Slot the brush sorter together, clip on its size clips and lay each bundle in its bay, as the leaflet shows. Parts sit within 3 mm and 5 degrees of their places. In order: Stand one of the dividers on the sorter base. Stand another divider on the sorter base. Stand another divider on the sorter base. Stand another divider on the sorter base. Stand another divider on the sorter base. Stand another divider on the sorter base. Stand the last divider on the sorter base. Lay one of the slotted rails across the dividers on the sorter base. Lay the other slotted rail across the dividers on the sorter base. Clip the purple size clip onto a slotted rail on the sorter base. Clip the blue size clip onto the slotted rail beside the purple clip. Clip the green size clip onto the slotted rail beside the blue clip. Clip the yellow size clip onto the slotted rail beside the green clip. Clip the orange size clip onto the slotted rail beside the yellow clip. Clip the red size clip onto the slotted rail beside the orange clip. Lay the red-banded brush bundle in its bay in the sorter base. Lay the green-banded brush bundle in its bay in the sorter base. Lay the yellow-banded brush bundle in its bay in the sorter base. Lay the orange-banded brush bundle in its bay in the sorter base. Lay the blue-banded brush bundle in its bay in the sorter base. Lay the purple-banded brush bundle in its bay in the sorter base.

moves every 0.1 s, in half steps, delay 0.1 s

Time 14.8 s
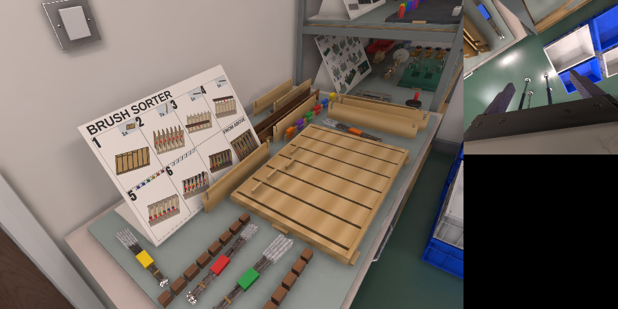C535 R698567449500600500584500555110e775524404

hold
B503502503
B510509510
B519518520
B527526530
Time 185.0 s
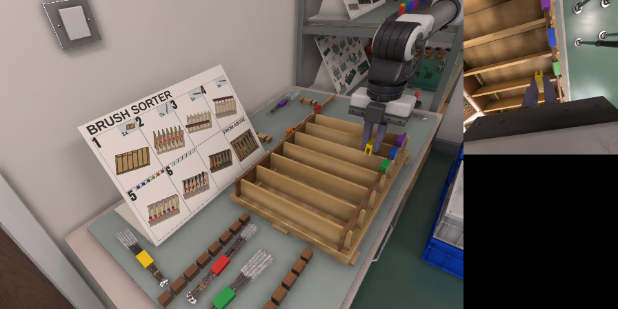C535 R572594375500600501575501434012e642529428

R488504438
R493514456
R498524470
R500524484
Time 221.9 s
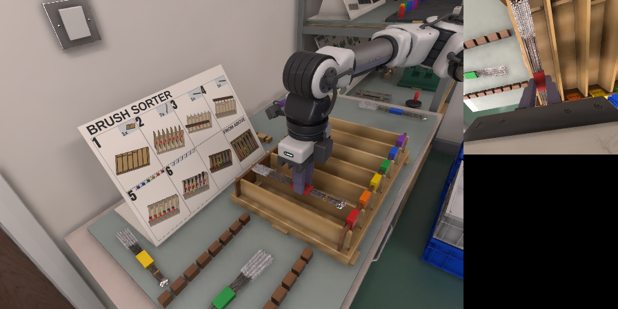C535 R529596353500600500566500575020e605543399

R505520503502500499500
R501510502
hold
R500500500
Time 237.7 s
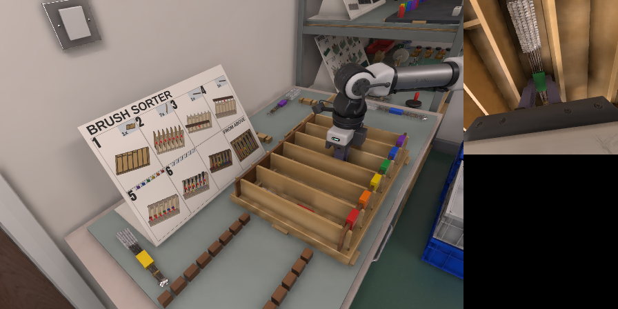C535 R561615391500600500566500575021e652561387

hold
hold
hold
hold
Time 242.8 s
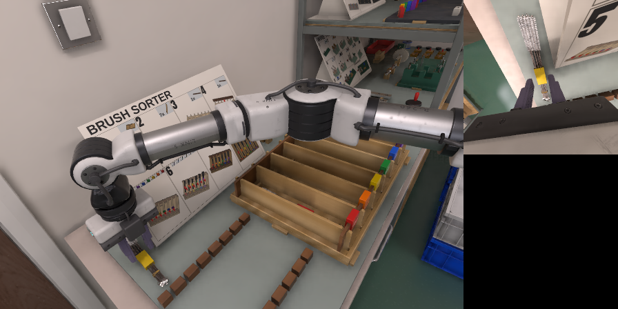C535 R442616335500600501570500571030e530554357

R500522500
R500520500500500500500
R500518500
R500514500
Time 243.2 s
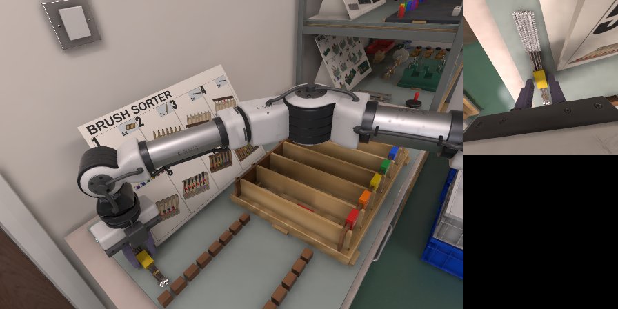C535 R443620335500600500571500571030e530556358

hold
hold
R500500500500500500470
hold
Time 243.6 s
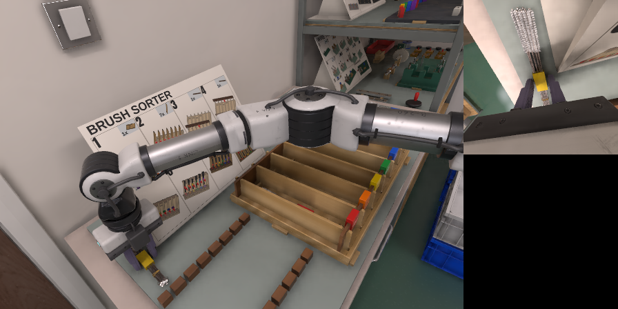C535 R443622335500600500571500571030e530557358

hold
hold
hold
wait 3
R500490500
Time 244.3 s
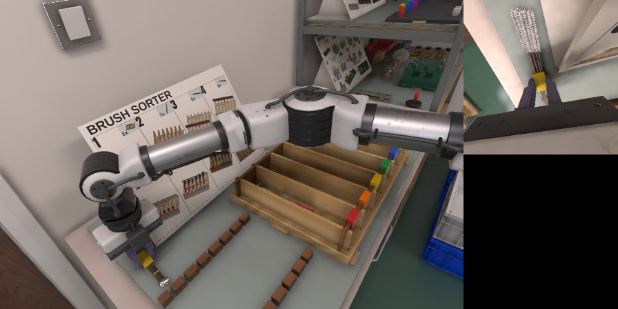C535 R442622335500600500571500571020e530557358

R500478500
R500464500
R502456499
R500446500
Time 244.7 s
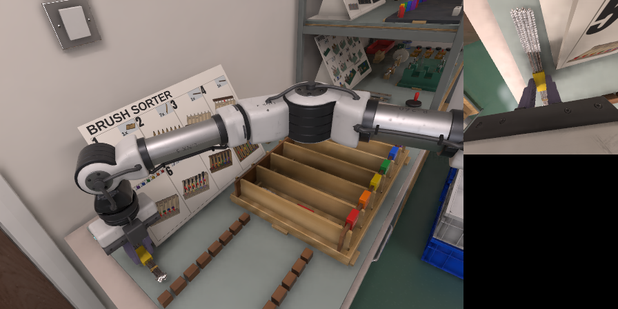C535 R443617334500600500571500571020e530555358

R500436500
R503424497
R509420492
R527436476
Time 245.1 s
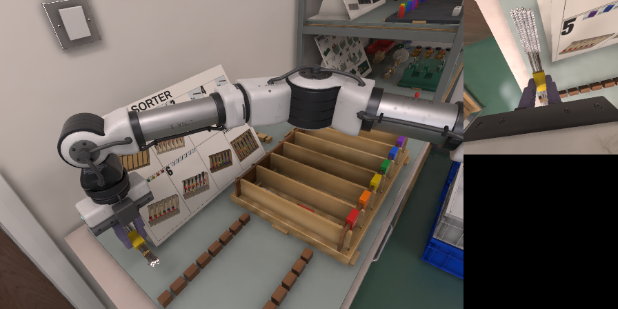C535 R443602334500600500571500571020e530548358

R548458458
R563480450
R569492448
R575500453
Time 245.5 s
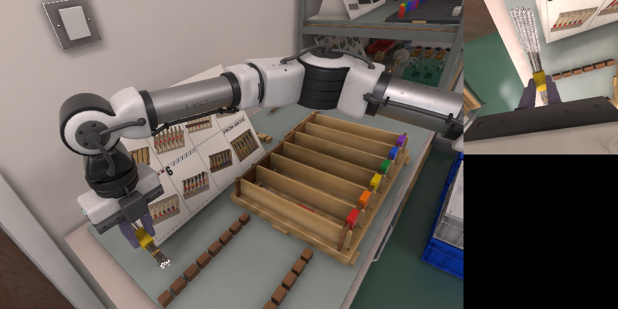C535 R455594324499600501571500571020e536542365

R582502466
R586502486
R588500503
R585500521
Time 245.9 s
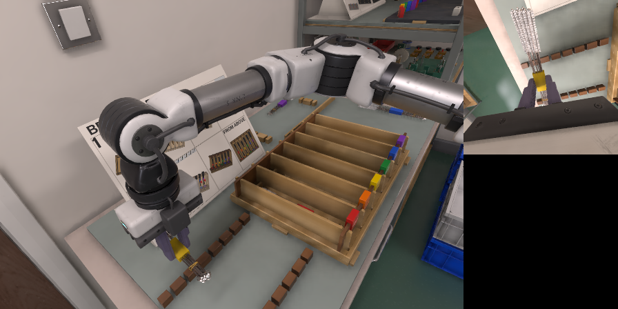C535 R473594320499600501571500571020e546540375

R583500537499498498500
R576500548
R573500553499498498500
R571500554500498497500
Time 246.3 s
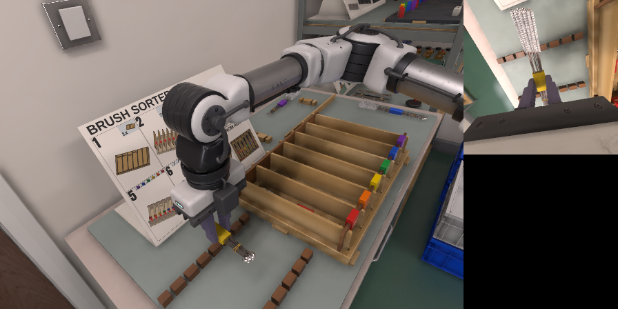C535 R488594328499600500570501571020e557540383

R574500555502498499500
R574500555502498499500
R574500555500496500500
R571500554
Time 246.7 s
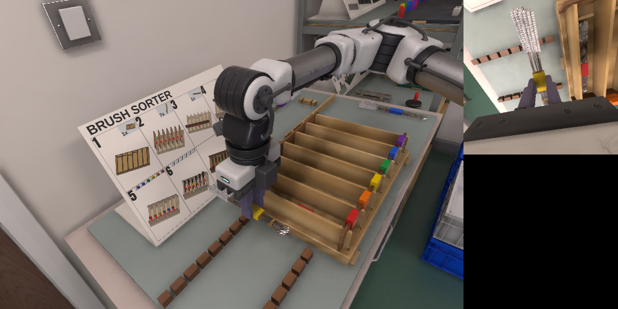C535 R506594341499600501568500573020e579541394

R570500553e588514524
R570500553500498497500
R571500554
R574500555502498499500
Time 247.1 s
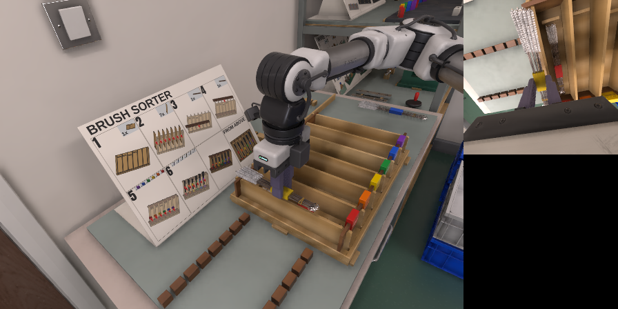C535 R519594351500600500567500574020e593543398

R574500555
R571500554500498500500
R571500554
R570500553
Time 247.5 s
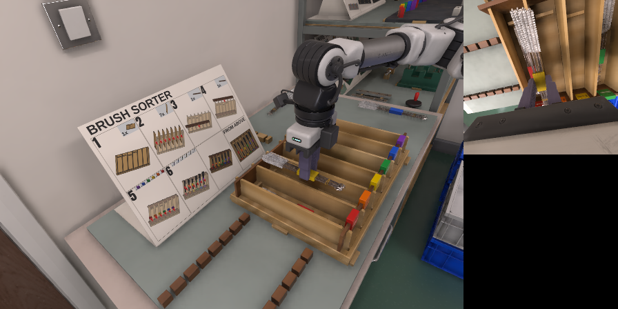C535 R534594363499600501566500575020e614545399

R567502550
R561504545
R551506540
R538516531
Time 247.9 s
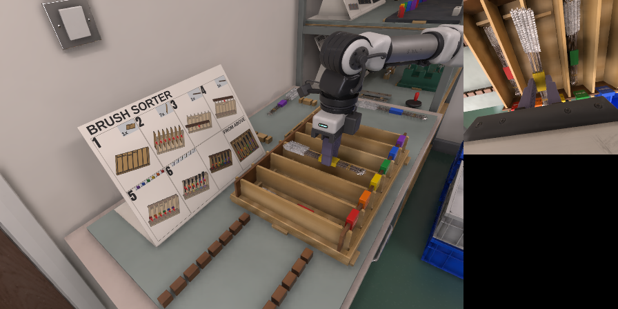C535 R548594373499600501566500575020e634548395

R524526519
R512526511
R505520503
R501512502
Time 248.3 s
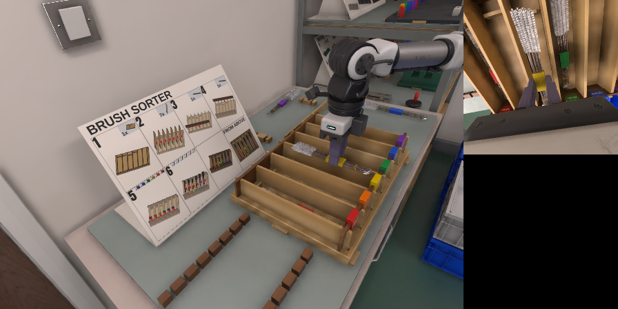C535 R553599377500600501566500575020e641551393

R500504500
hold
hold
R500508500
R498516501
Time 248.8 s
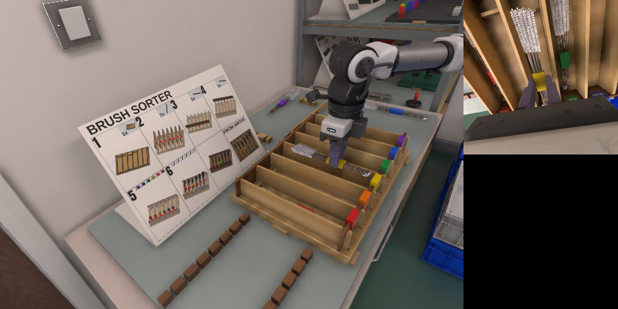C535 R553600377500600501566500575020e641552392

R498522501500498500500
R500526500
R500532500
R500534500
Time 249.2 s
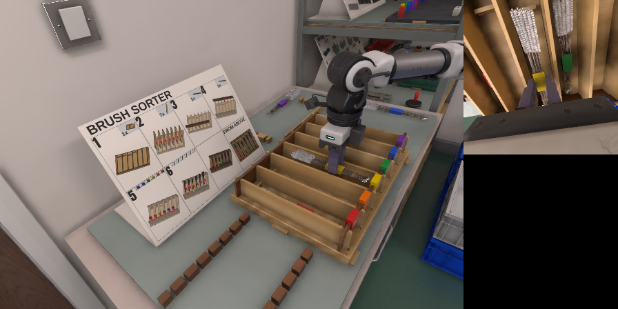C535 R553605377500600501566500575020e641554393

R500534500
R501532502
R501526502
R500520500
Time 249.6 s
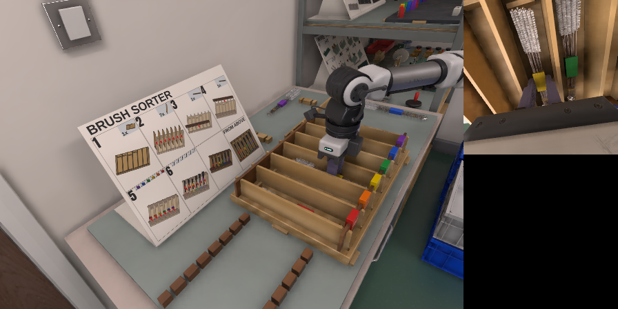C535 R553613377500600501566500575020e642558392

R499514498
R499512498
hold
hold
